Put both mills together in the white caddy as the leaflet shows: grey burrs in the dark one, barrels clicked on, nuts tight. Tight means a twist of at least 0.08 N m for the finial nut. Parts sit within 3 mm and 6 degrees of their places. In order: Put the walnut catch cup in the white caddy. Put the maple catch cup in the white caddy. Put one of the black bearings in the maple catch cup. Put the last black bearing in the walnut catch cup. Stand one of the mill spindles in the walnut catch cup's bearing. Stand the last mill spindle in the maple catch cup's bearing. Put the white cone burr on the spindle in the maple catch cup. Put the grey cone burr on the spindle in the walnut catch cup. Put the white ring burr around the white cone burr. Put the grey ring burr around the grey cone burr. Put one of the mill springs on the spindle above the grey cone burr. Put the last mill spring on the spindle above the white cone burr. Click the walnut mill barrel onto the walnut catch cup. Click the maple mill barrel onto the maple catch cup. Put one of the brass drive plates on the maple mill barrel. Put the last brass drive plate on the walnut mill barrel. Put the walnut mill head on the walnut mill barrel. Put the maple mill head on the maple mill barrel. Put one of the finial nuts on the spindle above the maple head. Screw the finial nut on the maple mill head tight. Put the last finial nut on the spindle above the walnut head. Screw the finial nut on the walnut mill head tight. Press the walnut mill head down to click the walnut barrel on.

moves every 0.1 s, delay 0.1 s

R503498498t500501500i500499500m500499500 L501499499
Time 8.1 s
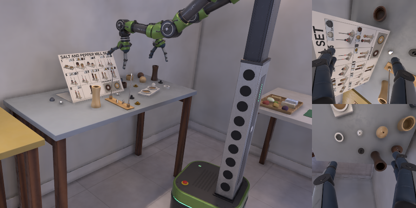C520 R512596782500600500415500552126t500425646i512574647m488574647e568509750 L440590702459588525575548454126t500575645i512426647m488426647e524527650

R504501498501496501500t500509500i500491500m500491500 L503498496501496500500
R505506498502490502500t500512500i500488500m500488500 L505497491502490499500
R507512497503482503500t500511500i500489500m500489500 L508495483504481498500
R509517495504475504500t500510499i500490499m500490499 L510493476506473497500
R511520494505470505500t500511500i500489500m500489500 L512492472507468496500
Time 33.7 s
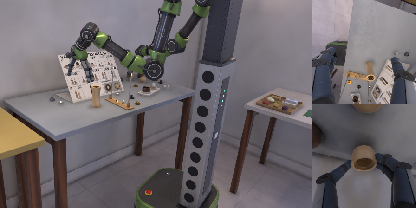C520 R459632791459591509480500402050t500466645i512533647m488532646e540560710 L409590583500600500415500553126t500575645i512426647m488426647e502572582

R539485437
R545492434
R548496434
R551498436
R553499438
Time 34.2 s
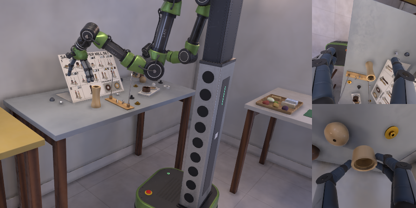C520 R474625766459591509480501402050t500466645i512533647m488532646e560571689 L410590582500600500415500552126t500575645i512426647m488426647e502572582

R555499438
R555499439
R554500441
R550502447
R538510461
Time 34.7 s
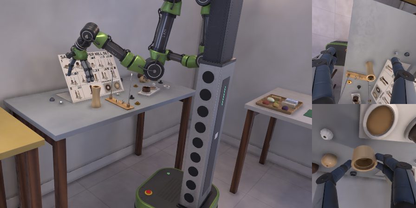C520 R495625740459591509480501402050t500466645i512533647m488532646e586571669 L410590583500600500415500553126t500575645i512426647m488426647e501572582

R524516476
R511515489
hold
hold
hold
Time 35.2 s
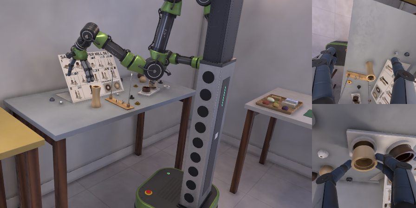C520 R505630730459591509480500402050t500466645i512533647m488532646e598568663 L409590583500600500415500553126t500575645i512426647m488426647e501572582

hold
hold
hold
R501501500499500499500
R501503500498500498500
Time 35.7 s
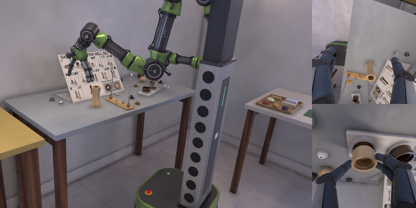C520 R505630730459591509480500402050t500466645i512533647m488532646e598568663 L409590583500600500415500553126t500575645i512426647m488426647e501572582

R501505500497500497500
R502506500
R502506500
R502507500
R501507500
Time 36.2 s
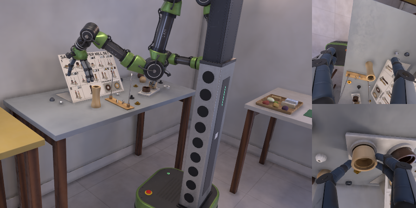C520 R505632730461592506480498402050t500466645i512533647m488532646e596569664 L409590583500600500415500553126t500575645i512426647m488426647e501572582

R501507500
R500506500
R500504500
hold
R501501500
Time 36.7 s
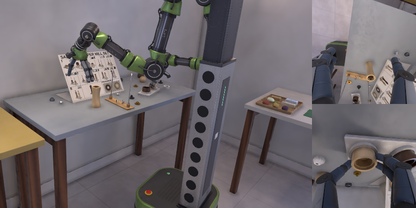C520 R505635730461592506480498402050t500466645i512533647m488532646e596569664 L409590583500600500415500553126t500575645i512426647m488426647e501572582

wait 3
Rt500513498i500488498m500489498
Rt500505499i500495499m500496499
Rt500499500i500501500m500501500
Rt500498500i500502500m500502500
Rt500497500i500503500m500503500
Rt500496500i500504500m500504500
Rt500490500i500509500m500510500
Rt500492500
Rm500506500
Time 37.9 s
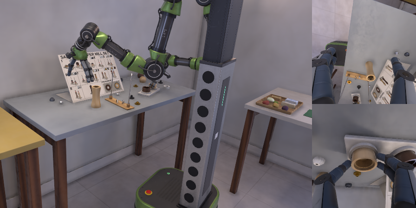C520 R505635730461592506480498402061t500460645i512538647m488538647e596569664 L409590583500600500415500553126t500575645i512426647m488426647e501572582

Ri500502500
R501498500
R502489500
R502477501
R505469512499501497500
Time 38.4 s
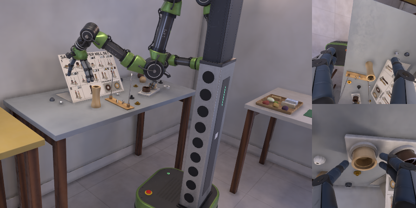C520 R505634730461592506480498402072t500455645i512544647m488543647e596569664 L409590583500600500415500553126t500575645i512426647m488426647e501572582

R508467526498503494500
R512476547497505490500
R516488562495506487500
R519498573495506486500
R520503578495506485500
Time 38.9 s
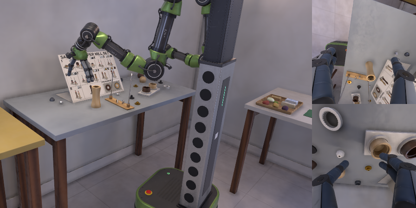C520 R510624745472596504475496403072t500455645i512544647m488543647e587571667 L409590582500600500415500552126t500575645i512426647m488426647e501572582

R521504579496506486500
R522505578496506486500
R522507574496506486500
R520510569497505487500
R514516552498504490500
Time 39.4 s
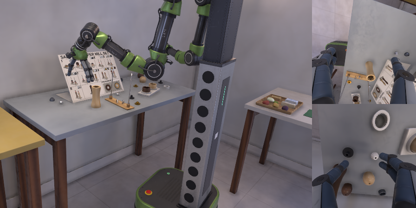C520 R519627777491600498466495406072t500455645i512544647m488543647e567572687 L409590583500600500415500553126t500575645i512426647m488426647e501572582

R508521532499502494500
R504518514
R502510504
hold
hold
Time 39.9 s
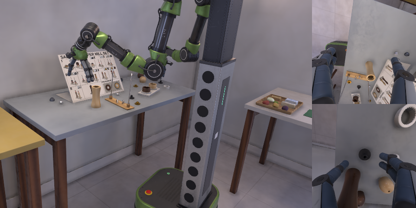C520 R522633788498600496463495407072t500455645i512544647m488543647e561569699 L410590583500600500415500553126t500575645i512426647m488426647e502572582

hold
hold
hold
R501509499t500504501i500497500m500497500
R500517498t500512501i500488500m500488500
R500521498500500499500t500512500
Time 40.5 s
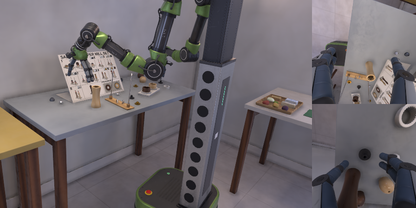C520 R522634788498600496463496407071t500455645i512544647m488543647e561569699 L409590583500600500415500553126t500575645i512426647m488426647e501572582

R500519499t500512500i500488500m500488500
R500513500t500512500i500488500m500488500
Rt500502500i500499500m500499500
Rt500505499i500496499m500496499
Rt500505500i500494500m500495500
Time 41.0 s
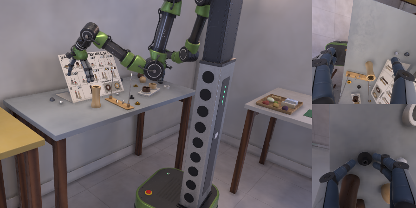C520 R522641787499600496463496407038t500472646i512528647m488527647e560569700 L409590583500600500415500553126t500575645i512426647m488426647e501572582

Rt500506499i500495499m500495499
Rt500502500i500498500m500498500
Rt500502500i500499500m500499500
Rt500502500i500497500m500498500
Rt500511500i500489500m500489500
Rt500511500i500489500
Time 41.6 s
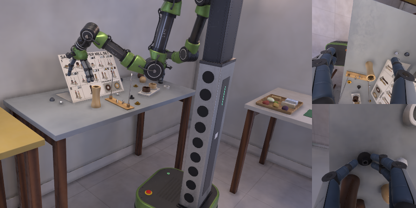C520 R522641787499600496463496407028t500478645i512523646m488523646e560569700 L410590583500600500415500553126t500575645i512426647m488426647e501572582

Ri500489500m500489500
Rt500503499i500497499m500498499
Rt500502500i500498500m500498500
Rt500502500i500499500
Rt500506498i500496499m500496499
Rt500499500i500500501m500501500
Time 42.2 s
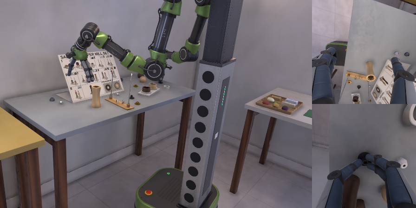C520 R522641787499600496463496407008t500488645i512512646m488513646e560569700 L410590583500600500415500553126t500575645i512426647m488426647e501572582

Rt500503499i500497499m500498499
Rt500505498i500495498m500496499
Rt500508497i500493497m500494498
R501498500m500494498
R501496500
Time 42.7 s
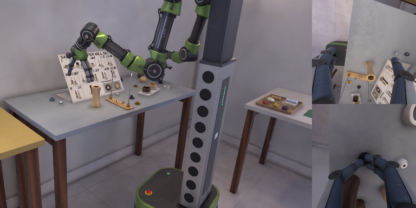C520 R522641787499600496463496407003t500491644i512511646m488511646e560569700 L410590583500600500415500553126t500575645i512426647m488426647e501572582

R501489499
R501480498t500505498i500496498m500496498
R498471490i500496499m500496499
R493466475
R488469456t500504498
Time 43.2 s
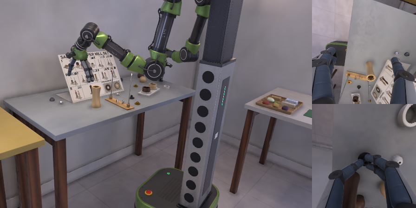C520 R522636787499600496463496407003t500491644i512510646m488511645e561570699 L410590583500600500415500553126t500575645i512426647m488426647e501572582

R485476440
R482483431t500506498i500494498m500494498
R481487427t500507497
R481488427
R481489427
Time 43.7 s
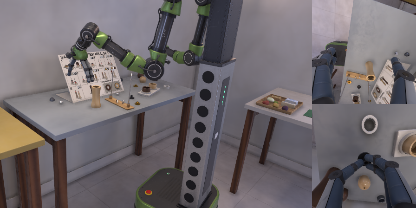C520 R515626764499600497463497407002t500491644i512510646m488511646e567572685 L410590582500600500415500552126t500575645i512426647m488426647e501572582

R482490429t500506498
R482493431
R486500442i500495498
R491510461t500505498m500495498
R496515479i500496498
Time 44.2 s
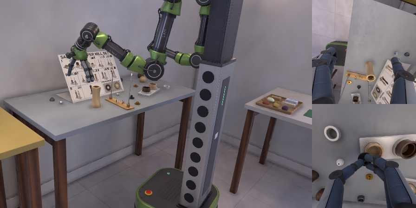C520 R507622736499600497463497407002t500491644i512510646m488511646e575573677 L409590583500600500415500553126t500575645i512426647m488426647e501572582

Rt500504498m500496498
Rt500502500i500498500m500497499
hold
Rt500503499i500498499
hold
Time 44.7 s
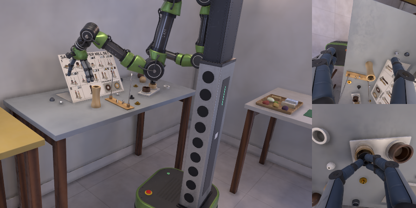C520 R505626730499600496463496407004t500490645i512510647m488511646e576573677 L409590583500600500415500553126t500575645i512426647m488426647e501572582

R501500500t500502499i500499499m500499499
R501502500499500500500
R500504501497500500500
R500506501i500498499m500497499
R501507501t500503499i500497499m500496499
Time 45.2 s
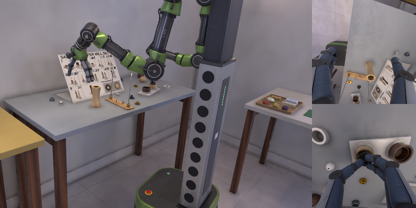C520 R505627730499600495463495407004t500490645i512511646m488512646e576573677 L409590583500600500415500553126t500575645i512426647m488426647e501572582

R502507500499500499500
R502506500
R501506500
R501507500m500497499
R501506500i500498500
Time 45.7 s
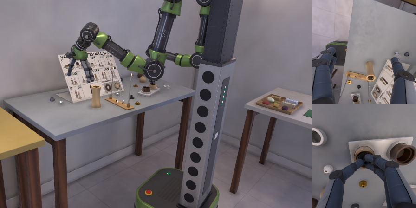C520 R505630731500600493463494407004t500490645i512510646m488511646e575573677 L409590583500600500415500553126t500575645i512426647m488426647e501572582

R501504500500500501500
Rm500498499
Rt500502499i500498499
Ri500499499
hold
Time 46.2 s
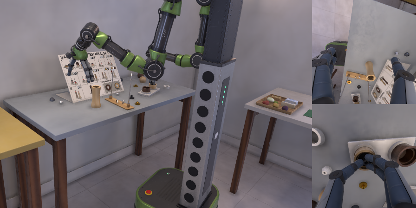C520 R505631731499600493463493407004t500490645i512511647m488511646e575573677 L409590583500600500415500553126t500575645i512426647m488426647e501572582

Rt500501500i500499500m500499500
Ri500499500
Rt500499500i500501500m500501500
Rt500498500i500502500m500502500
Rt500496500i500504500m500504500
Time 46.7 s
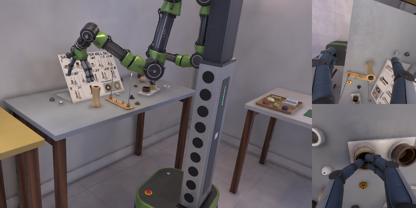C520 R505631731499600493463493407005t500490645i512511647m488512646e575573677 L409590583500600500415500553126t500575645i512426647m488426647e501572582

Rt500495500i500505500m500505500
Rt500495500m500503500
Rt500496500m500501500
R501499500t500496500
R501498500
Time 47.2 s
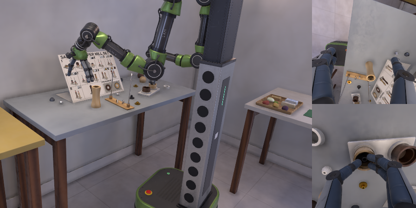C520 R505631731499600493463493407014t500485645i512515646m488516646e575573677 L409590582500600500415500553126t500575645i512426647m488426647e501572582

R501496500t500496501i500502500
R501489500
R499482500i500501500
R491476503t500500501
R480475506t500501500
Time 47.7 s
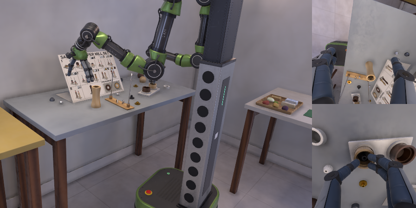C520 R505628731499600493463493407018t500481645i512517646m488516646e575573677 L409590583500600500415500553126t500575645i512426647m488426647e501572582

R462480511501500500500m500501500
R449487514
R450492514501500500500
R460494512
R477496507501500501500
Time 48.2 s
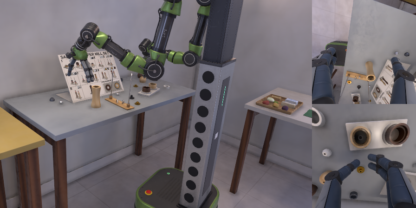C520 R490621735500600494463494407018t500482645i512517646m488517646e561572684 L409590583500600500415500552126t500575645i512426647m488426647e501572582

R490497503
hold
hold
hold
hold
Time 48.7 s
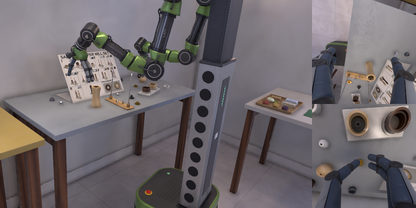C520 R484620737499600495463495407018t500482645i512517646m488517646e556571686 L410590582500600500415500553126t500575645i512426647m488426647e502572582

hold
hold
R501500500
hold
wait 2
B498502500
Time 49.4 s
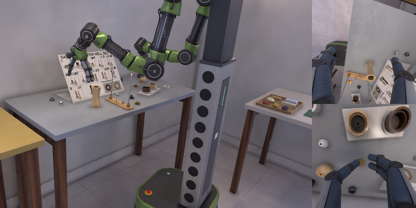C520 R484621737499600495463495407018t500482645i512517646m488517646e556571686 L409590582500600500415500553126t500575645i512426647m488426647e501572582

B493509500
B485520500
R502498497 B477530500
B470538500
B465544500
